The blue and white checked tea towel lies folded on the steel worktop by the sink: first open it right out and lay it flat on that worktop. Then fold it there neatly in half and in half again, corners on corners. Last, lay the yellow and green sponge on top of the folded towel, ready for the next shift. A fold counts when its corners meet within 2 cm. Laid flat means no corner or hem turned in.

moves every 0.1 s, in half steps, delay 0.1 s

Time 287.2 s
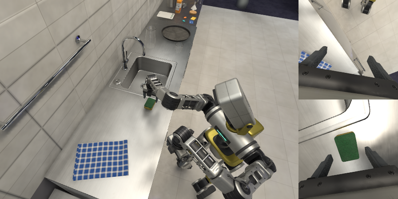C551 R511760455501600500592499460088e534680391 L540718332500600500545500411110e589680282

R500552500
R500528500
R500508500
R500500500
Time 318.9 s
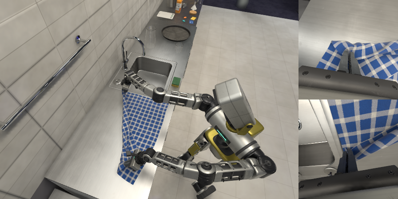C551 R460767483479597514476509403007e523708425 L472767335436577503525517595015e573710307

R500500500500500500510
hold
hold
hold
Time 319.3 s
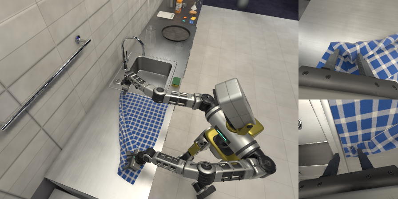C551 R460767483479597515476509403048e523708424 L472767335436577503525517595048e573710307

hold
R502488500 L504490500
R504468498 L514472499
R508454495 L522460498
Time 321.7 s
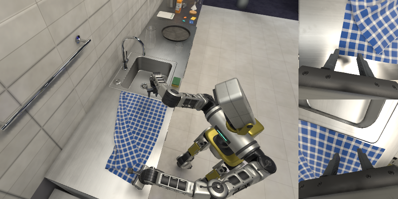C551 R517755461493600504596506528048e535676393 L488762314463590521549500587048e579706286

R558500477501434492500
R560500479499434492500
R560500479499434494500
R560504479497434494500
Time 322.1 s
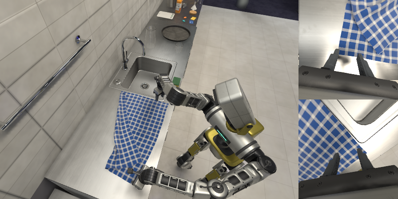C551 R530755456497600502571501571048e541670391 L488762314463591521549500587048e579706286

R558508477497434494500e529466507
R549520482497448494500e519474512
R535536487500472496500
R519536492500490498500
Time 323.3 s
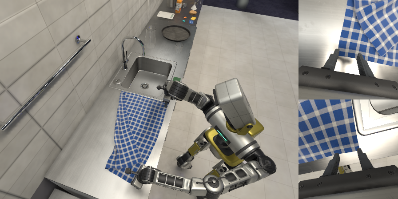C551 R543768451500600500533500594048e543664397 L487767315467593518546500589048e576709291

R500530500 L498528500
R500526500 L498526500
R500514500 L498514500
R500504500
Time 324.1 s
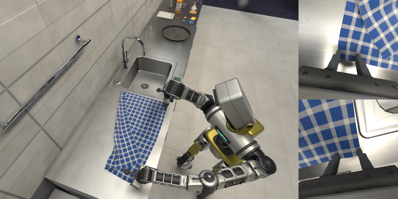C551 R543774451500600500533500594039e539667401 L486773315469594515544500590038e574714298

R500504500500500500497
L498504498
hold
hold
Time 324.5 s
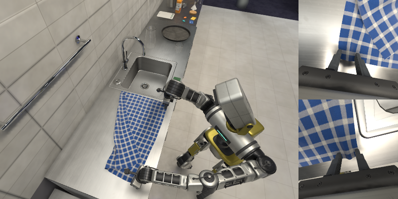C551 R543774451500600500533500594036e540666401 L486773316469594516544500590035e574714298

hold
R500504500500500498490 L500504498498500500490
R500504500500500498490 L500504498498500500490
R500502500500500500496 L500504498500500500497
hold
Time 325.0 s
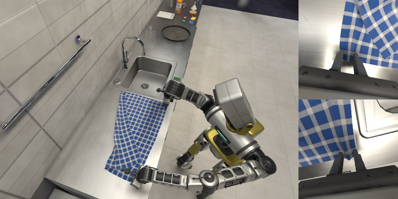C551 R543774451500600500533500594027e539667401 L486773316469594515545500590026e574713298

hold
hold
R498504500500500500490 L500504498500498498490
L500504498500498498490
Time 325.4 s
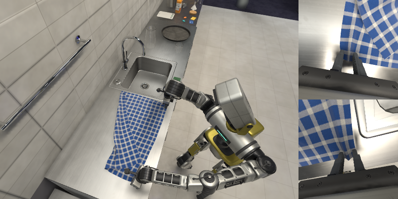C551 R543774451500600500533500594015e540666401 L487773316469594516545500590015e574713297

R500504502500500498497 L498504496498500500496
hold
hold
hold
R500504504502500500494 L497504494500498500494
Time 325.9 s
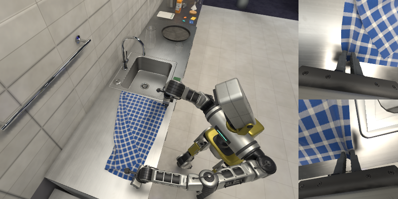C551 R543774451500600499533501594013e539667401 L487773316469594516545500590012e574714298

R500504504502502500494 L497504494500498500494
hold
hold
hold
L497504490496500500490
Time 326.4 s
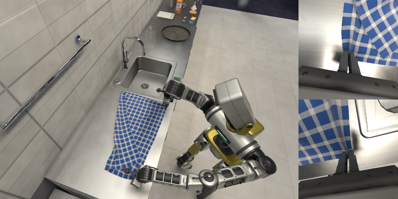C551 R543774450500600499533501594006e540666401 L487773317470594516544499590005e574714298

hold
hold
hold
hold
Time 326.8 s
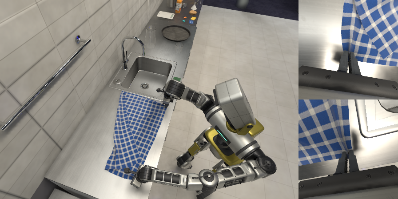C551 R543774450500600499533501594006e540666401 L487773317470594516545499589004e574714299

hold
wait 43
R497474510504498502500 L507474489498494504500
R491442517507494505500 L517442488499490506500
R492416521509494507500 L525416486499486506500
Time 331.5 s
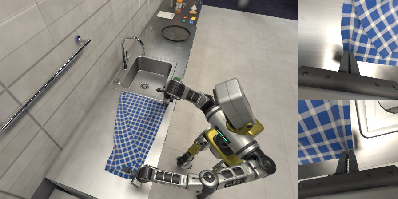C551 R542772451499600499532501595006e541665400 L487771317469594516544499590002e575712295

R490406525509492507490 L529406489499484506500e530422451
R486404527509492507500 L529402489499484508500e534420457
R488402527509492509500 L529402489501484508500e537426465
R488400527511494509500 L529400487501484508500
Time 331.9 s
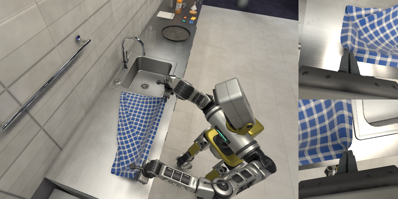C551 R540753454493600503526499596002e550659392 L494752317463592513535500594002e581696284

R486398527511494509500 L527398488499484508500
R480398526513492509500 L523400486499484510500
R476400524513492509500 L521400484499486512500
R470400523515494511500 L515400485499486512500
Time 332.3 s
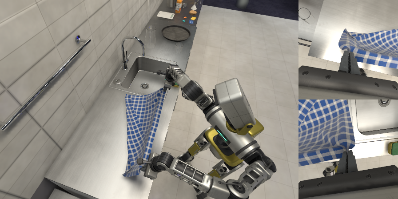C551 R536731458485598508520495598002e559654387 L500731318456589512525500597002e589683280

R466400523517494511500 L509402485499484514500
R460402522517494513500 L505404484499484516500
R456404520517496513500 L500404480500486518500
R451406518517496515500e493508495 L492406481500488518500
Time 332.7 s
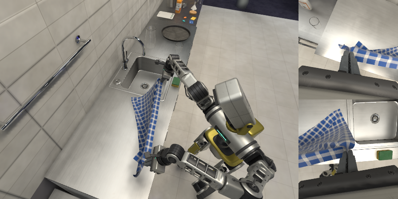C551 R528710461476596515515488598002e564653385 L503710318447584509517499599002e595673279

R447408517519496514500e490508497 L488408481500486520500
R441412515521496514500 L482412480500486522500
R439412514521496514500 L480412480500488522500
R437414514522498516500 L476414478500488522500
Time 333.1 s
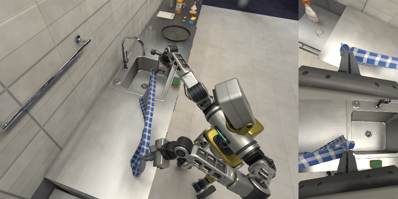C551 R516691462465591523511479597002e563653384 L501690317435576508510498599002e599667281

R433416512522498516500 L474416478498488524500
R431418512522498516500 L472418478500490524500
R433418514522498516500 L472418476500490524500
R433420512524498516500 L474418476500488524500
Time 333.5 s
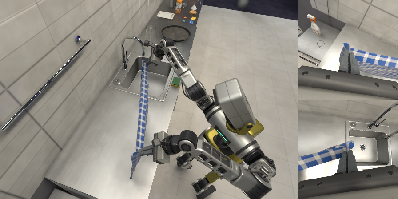C551 R501673462454583533510468594002e561653387 L495673317423564506506497600002e599664285

R437424514521500514500 L476420478502488524500
R445434515519502512500 L478430476502490520500
R457448514515502511500 L482444478499492516500
R477470514511502507500 L490468477
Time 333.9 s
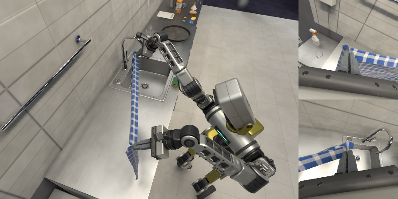C551 R488658462446574540510459591002e557654393 L491659316415552505503495600002e597662291

L498486476498492504500
hold
hold
hold
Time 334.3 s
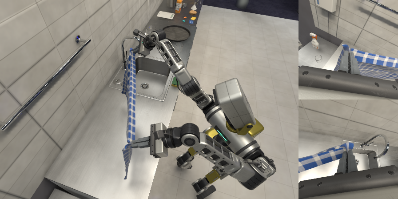C551 R483653462443571542510456589002e556654394 L489653316412547504502494600002e597662293

hold
hold
hold
hold
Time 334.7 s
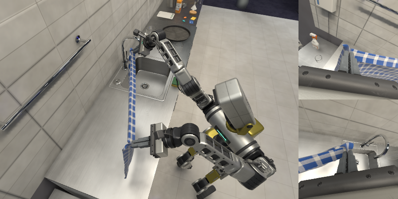C551 R483653462443571542510456589002e556654394 L489653316412547504502494600002e597662293

hold
hold
hold
hold
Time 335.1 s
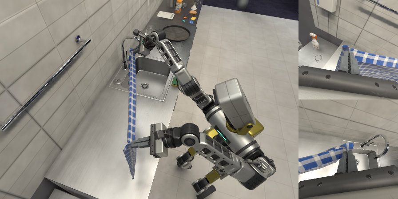C551 R483653462443571542510456589002e556654394 L489653316412547504502494600002e597662293

hold
hold
hold
hold
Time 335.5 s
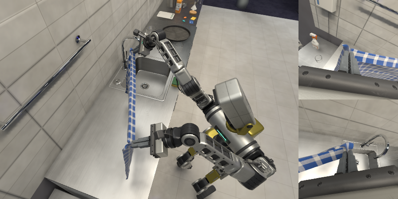C551 R483653462443571542510456589002e556654394 L489653316412547504502494600002e597662293

hold
hold
hold
hold
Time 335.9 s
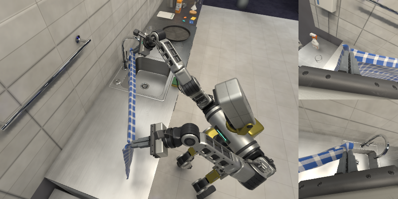C551 R483653462443571542510456589002e556654394 L489653316412547504502494600002e597662293

hold
hold
hold
hold
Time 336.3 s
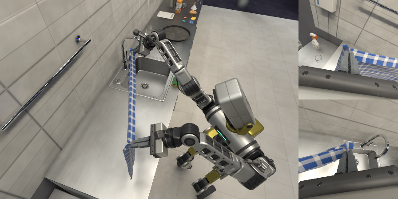C551 R483653462443571542510456589002e556654394 L489653316412547504502494600002e597662293

hold
hold
hold
hold
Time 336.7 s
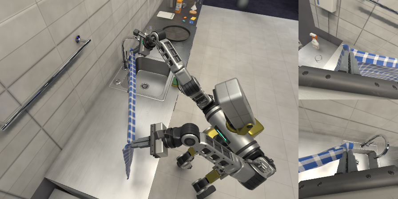C551 R483653462443571542510456589002e556654394 L489653316412547504502494600002e597662293

hold
hold
hold
hold
